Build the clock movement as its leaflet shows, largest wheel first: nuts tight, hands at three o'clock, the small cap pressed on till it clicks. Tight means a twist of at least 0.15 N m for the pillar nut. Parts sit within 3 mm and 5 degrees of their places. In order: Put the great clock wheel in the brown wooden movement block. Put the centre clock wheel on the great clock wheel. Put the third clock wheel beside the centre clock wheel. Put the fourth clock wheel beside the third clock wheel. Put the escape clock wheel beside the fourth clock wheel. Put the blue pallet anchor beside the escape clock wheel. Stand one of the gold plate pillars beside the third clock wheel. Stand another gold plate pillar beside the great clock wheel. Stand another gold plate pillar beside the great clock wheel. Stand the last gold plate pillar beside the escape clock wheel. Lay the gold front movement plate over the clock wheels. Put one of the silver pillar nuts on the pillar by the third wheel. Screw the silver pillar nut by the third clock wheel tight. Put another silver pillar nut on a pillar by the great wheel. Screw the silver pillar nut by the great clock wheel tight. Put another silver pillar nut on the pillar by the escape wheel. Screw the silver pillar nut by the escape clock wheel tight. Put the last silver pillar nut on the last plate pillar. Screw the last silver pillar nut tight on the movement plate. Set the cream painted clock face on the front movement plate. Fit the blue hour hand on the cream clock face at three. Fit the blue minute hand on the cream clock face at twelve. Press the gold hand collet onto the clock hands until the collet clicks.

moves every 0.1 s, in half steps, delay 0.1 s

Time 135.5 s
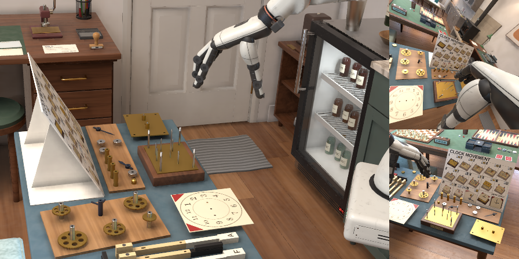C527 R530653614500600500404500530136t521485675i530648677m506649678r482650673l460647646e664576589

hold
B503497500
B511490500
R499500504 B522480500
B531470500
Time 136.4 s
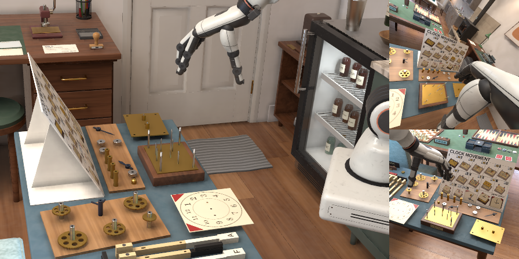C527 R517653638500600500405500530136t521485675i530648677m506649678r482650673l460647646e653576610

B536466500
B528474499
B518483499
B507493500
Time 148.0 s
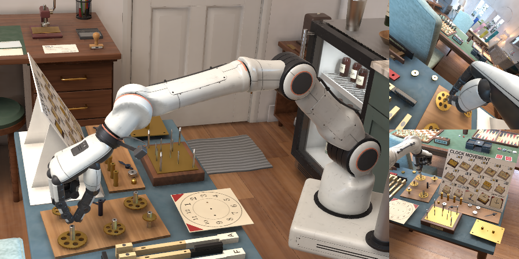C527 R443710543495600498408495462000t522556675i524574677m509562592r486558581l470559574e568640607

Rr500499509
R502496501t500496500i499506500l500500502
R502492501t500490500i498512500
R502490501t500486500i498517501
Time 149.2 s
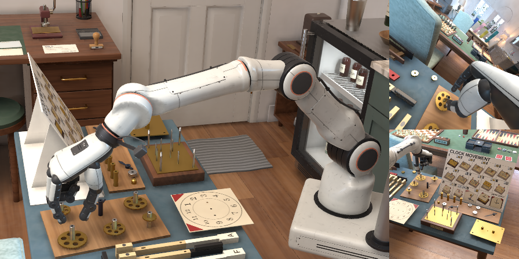C527 R443711543495600498408495462014t521541677i522591678m509562606r486557594l470556585e568640607

R502522500
R502520501
R502512501
hold
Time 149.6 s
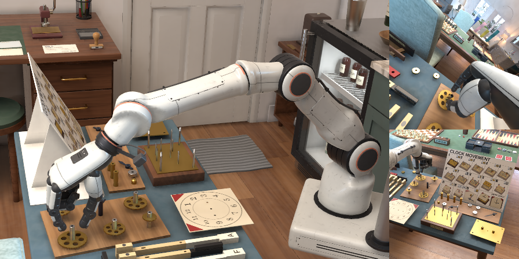C527 R443716543495600498408495462014t521541677i522591678m509562606r486557594l470556585e568641607

hold
hold
R502498501t500504500i500496500
Rt500505500i500495500
Rt500505500i500494500
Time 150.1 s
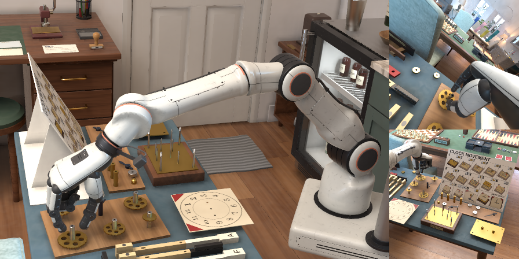C527 R443716543495600498408495462013t521542677i522591678m509562606r486557594l470556585e568641607

Rt500505500i501494500
Rt500504500i501494500
Rt500504500i501494500
Rt500504500i501494500
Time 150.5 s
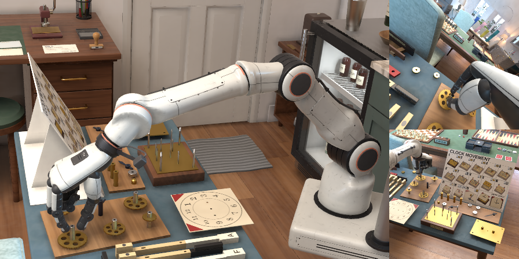C527 R443716543495600498408495462003t521549677i523583678m509562606r486557594l470556585e568641607

Rt500504500i501494500
Rt500501499i500497499
Rt500504498i500494497m500500498r500500498l500500498
Rt501507498i501493497m500499495r500500496l501500496
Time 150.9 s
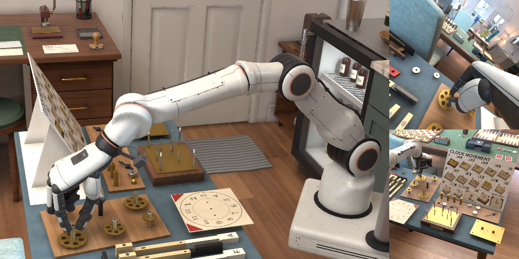C527 R443716543495600498408495462000t521551677i523579679m509562606r486557594l470556585e568641607

Rr500500496
R502494501m500500495r500500496l501501496
R502492501i501493498m500500495r500500496l501501496
R502488501r500501496
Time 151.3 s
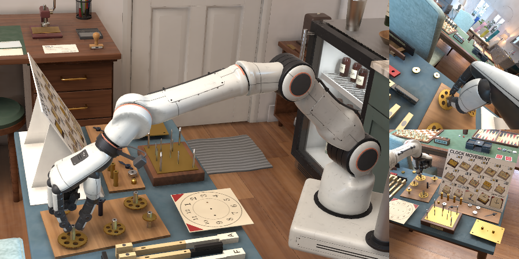C527 R443716543495600498408495462000t521552677i523579678m509562601r486557589l470556581e568641607

R502482501m500500496r500501496l500501497
R502476501m500500496r500501496l500501497
R502474501m500500496r500501496l500501497
R502474501t501507498i501493498m500500496r500501497l500501497
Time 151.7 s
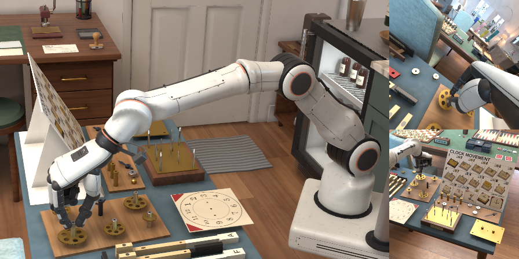C527 R443714543495600498408495462000t521551677i523578678m509562596r486558585l470557577e568641607

R502484501
Rm500501497r499502498l500501498
hold
Rm500502498r499502498
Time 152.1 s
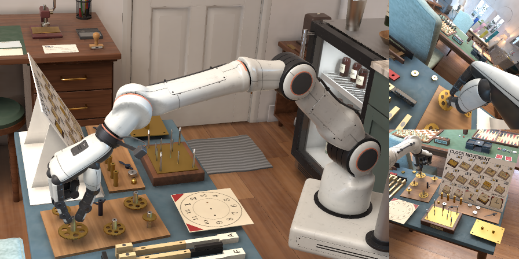C527 R443710543495600498408495462000t521551677i523578678m509562591r486559581l469559573e568640607

R502494501
R503484503500498500500
R506470509500496500500
R518450524500492500500
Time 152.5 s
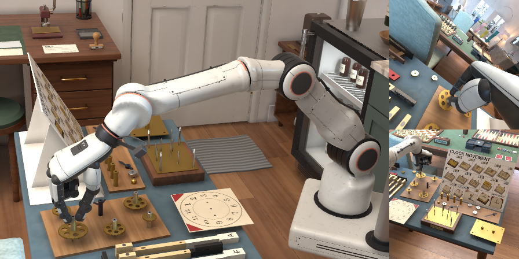C527 R443709543495600498408495461000t521552677i523578678m509564589r485560580l469559572e568640607

R531438542500488500500
R542438562500484500500
R552448576500480498500
R556460583500480498500
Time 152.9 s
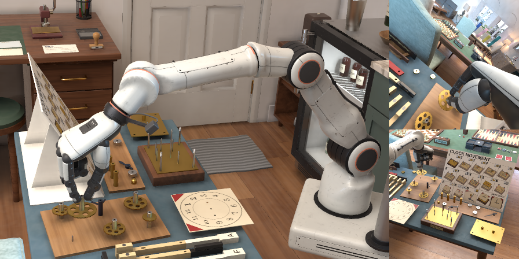C527 R448700550495600498411494455000t521552677i523578678m509564589r485560580l469559572e575633613

R559466586500478498500
R560474584499478496500
R561478586499476496500
R561484588501476496500
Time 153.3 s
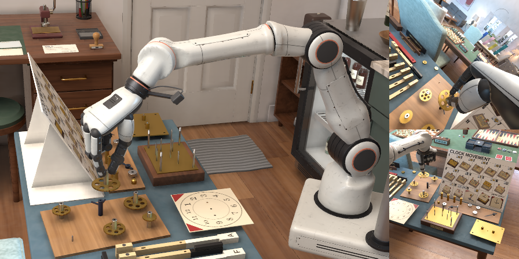C527 R461691569495600497420494440000t521552677i523578678m509564589r485560580l469559572e587623624

R562486590501476498500
R561490588500476498500
R564492589501476496500
R562496590501476496500
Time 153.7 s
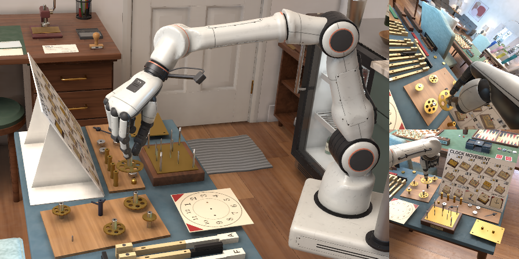C527 R473688588494600496432493427000t521552677i523578678m509564589r485560580l469559572e598619631

R561498588501478496500
R561502588501478496500
R561504588501478496500
R559510588501480496500
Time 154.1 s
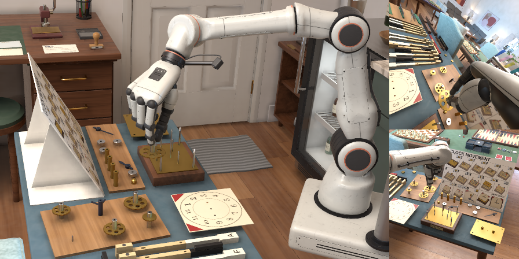C527 R487688607495600495445493417000t521552676i523578678m509564589r485560580l469559572e606616635

R559516586501480496500
R554522577501482496500
R542526562503486495500
R526524537502492493500
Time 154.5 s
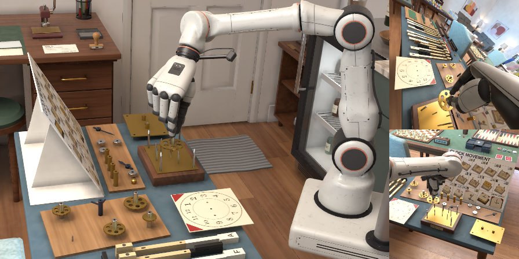C527 R499692625495600494458493410000t521552676i523578678m509564589r485560580l469559572e611616637

R515520517501496496500
R508512506
R502502501501498498500
R500498502t502508498i501493498r500501499
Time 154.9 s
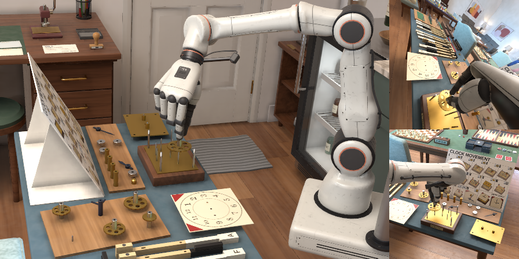C527 R502696630497600495461494408000t521552676i523578678m509564589r485560580l469559572e610616638

hold
R502500501500500498500
R499500504497500495500
R498504507494500493500
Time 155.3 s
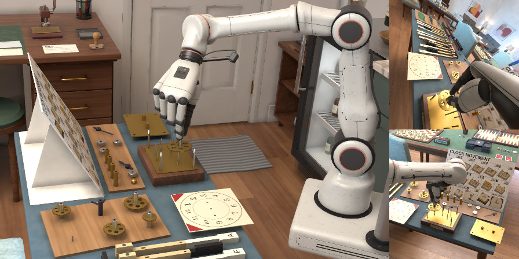C527 R502696630499600495462495408000t522552676i523578678m509564589r486561579l469559572e609616639

R498508507
R501510504
R502508501
R502504501500500500500
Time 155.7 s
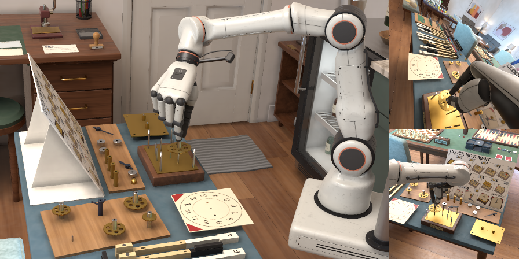C527 R502698631502600492462494408000t522553676i523578678m509564589r486561579l469559572e606617640

hold
hold
R502500501
R502504500
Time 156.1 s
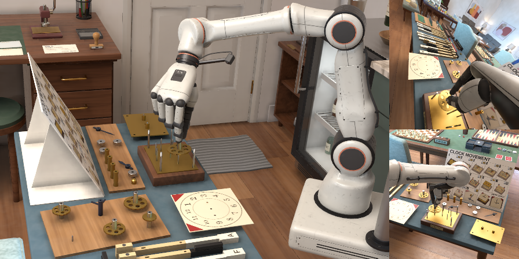C527 R502699631502600492462494408000t522553676i523578678m509564589r486561579l469559572e606617640

hold
hold
hold
R502508501
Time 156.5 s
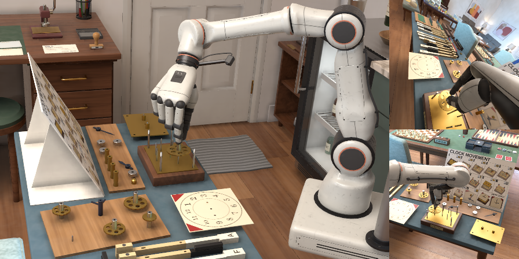C527 R502700631502600492462494408000t522553676i523578678m509564589r486561579l469559572e605617640

R502520501
R502530500t500507498
R502534500
R502532501
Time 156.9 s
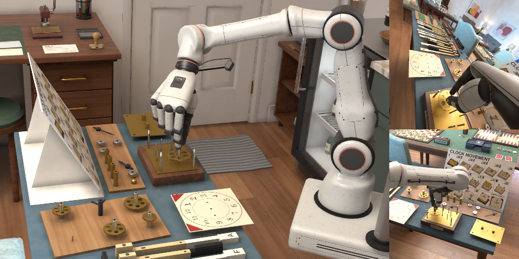C527 R502705631502600492462494408000t522553676i523578678m509564589r486561579l469559572e605617640

R502524501
hold
R500504502
hold
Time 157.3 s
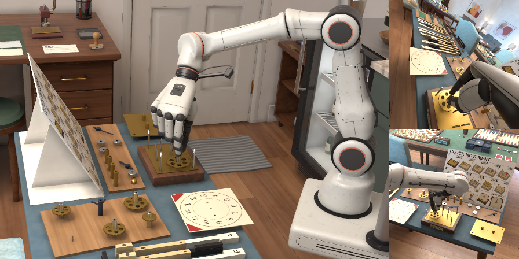C527 R502709631502600492462494408000t522553676i523578679m509564589r486561579l469559572e603617640

R500498502
R500498502t500505498i501494498
Rt500502499i500498499
Rt500499500i500501500
Rt500499500i500501500
Rt500498500i500502500
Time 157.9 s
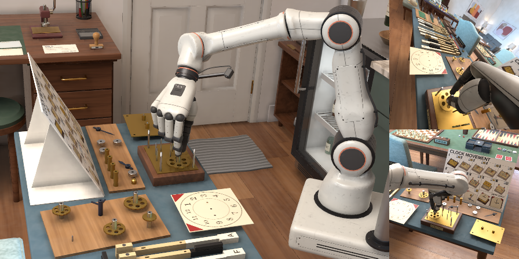C527 R502709631502600492462494408000t523552676i523579679m509564589r486561579l469559572e603617640

Rt500497500i500502500
Rt500494500i499507499m500499502r500499502l500499502
Rt499493500i498509499m500501505
Rt499496500i499507500m500499507r500497508l501497507
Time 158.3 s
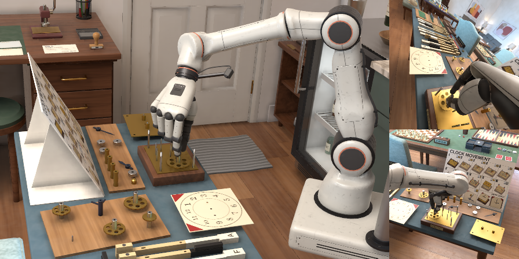C527 R502709631502600492462494408005t523547676i523584678m509564590r486560580l469559573e603617641

Rm499498511r500498506l501498505
Rl502497505
Ri500499500m499501505r500500503l501499506
Rm500500503r500500503
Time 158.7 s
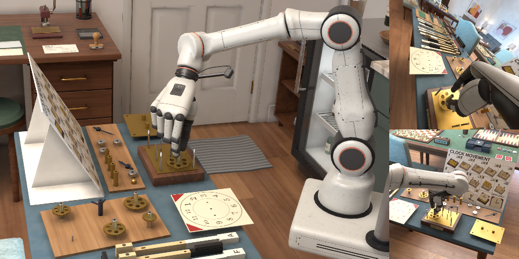C527 R502709631502600492462494408010t522544676i522589678m509562602r486558587l470555579e603617641

Rm500500503r500500503
Rr500500503
R502496501t500497500i499502499m500500502r500500503l500500501
R502488501
R502476500i499502500r500499502
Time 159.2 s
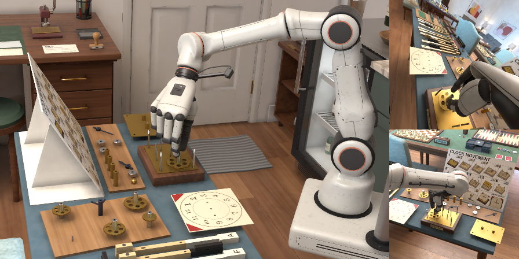C527 R502709631502600492462494408010t522544676i522589678m509562605r486558592l470555584e603617641

R502462500
R499452496500502498500
R485460473500508498500
R470478446500516498500
